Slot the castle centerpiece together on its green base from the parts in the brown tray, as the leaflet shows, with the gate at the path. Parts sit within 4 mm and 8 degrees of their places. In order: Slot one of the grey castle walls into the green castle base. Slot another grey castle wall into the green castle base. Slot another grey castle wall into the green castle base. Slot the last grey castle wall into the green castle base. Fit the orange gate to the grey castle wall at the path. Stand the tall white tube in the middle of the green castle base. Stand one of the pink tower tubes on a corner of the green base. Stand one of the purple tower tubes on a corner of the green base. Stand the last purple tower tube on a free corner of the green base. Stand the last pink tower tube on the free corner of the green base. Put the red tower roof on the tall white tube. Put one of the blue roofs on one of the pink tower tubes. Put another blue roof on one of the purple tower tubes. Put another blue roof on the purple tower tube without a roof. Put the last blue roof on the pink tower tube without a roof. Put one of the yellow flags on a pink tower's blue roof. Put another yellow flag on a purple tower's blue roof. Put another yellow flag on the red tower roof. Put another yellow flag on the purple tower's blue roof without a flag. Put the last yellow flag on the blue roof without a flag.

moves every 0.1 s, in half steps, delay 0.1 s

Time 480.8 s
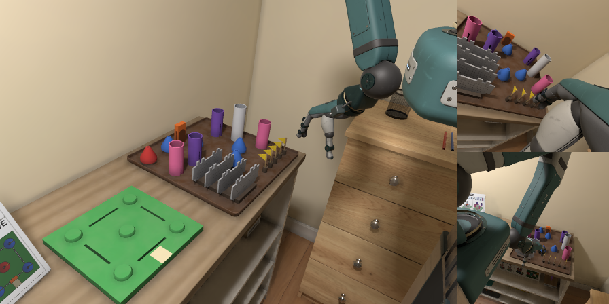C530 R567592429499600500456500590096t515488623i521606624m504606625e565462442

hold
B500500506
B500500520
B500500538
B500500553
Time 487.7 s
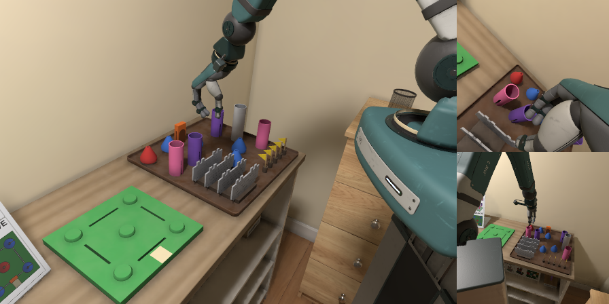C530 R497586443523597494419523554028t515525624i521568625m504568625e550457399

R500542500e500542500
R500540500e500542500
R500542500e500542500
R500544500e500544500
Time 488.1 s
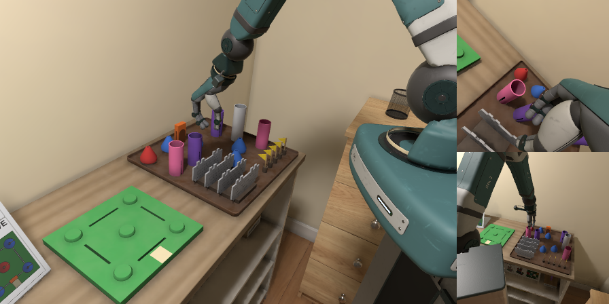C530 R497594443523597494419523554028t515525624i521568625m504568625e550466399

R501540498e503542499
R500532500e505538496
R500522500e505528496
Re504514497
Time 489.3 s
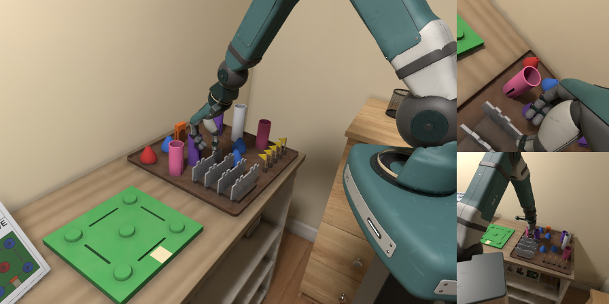C530 R497611446524597494419523553028t515525624i521568625m504568625e547479403

R499554502
R500544500
R503528499
R500514500
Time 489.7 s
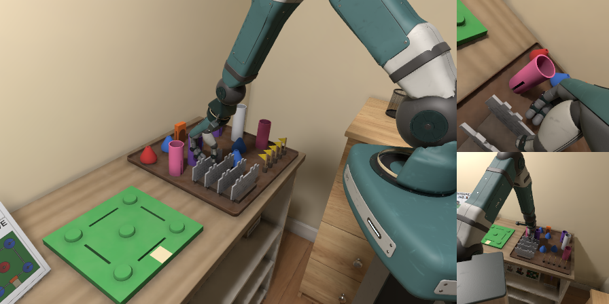C530 R497622446524597494419523553028t515525624i521568625m504568625e542486407

hold
R500502500
Rt501506500i500496500m500496500
hold
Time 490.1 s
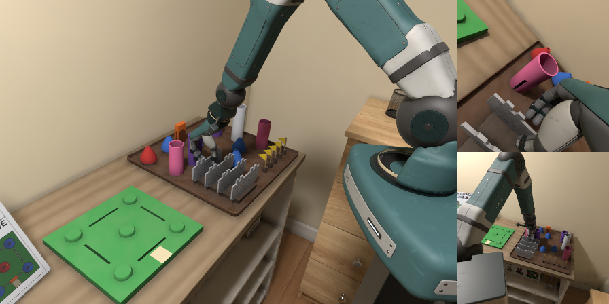C530 R497623446524597494419523553028t515525624i521568625m504568625e541488408

Rt500506500i500496500m500496500
Rt500504500i500495500m500496500
Rt500504500m500496500
Rt500504500i500495500m500496500
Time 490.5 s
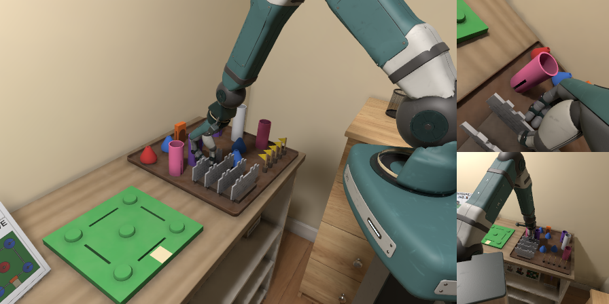C530 R497623446524597494419523553015t515532624i521562625m504562625e541488408

Rt500504500i500495500m500495500
Rt500505500i500495500m500495500
Rt500505500i500495500m500495500
Rt500505500i500495500m500495500
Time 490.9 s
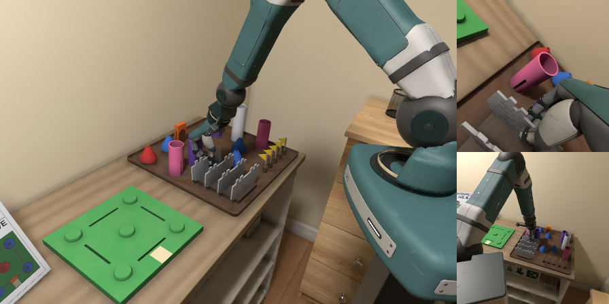C530 R497623446524597494419523553003t515538625i521556626m504556625e541488408

Rt499500500m500495500
R500494500t500504498i500498499m500500499
R500488500t501508497i500497498m500500499
R500484500
